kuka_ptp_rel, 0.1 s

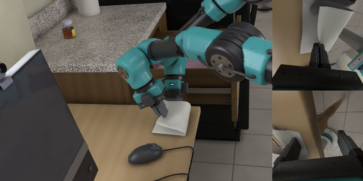R joints 4 65 69 10 53 -20, 727 -211 739, -9 47 -88, 16 -86 -48, 94. L joints -23 83 37 -3 89 -52, 716 -84 802, -43 -7 -90, -89 -16 43, 2. Camera 273 873 1452, 43 -77 -47, -90 -42 -13

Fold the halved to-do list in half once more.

L: PTP_REL {A1 -0.01, A2 -0.03, A3 0.09, A4 -0.10, A5 -0.16, A6 -0.02}
L: GRIP(0.1)
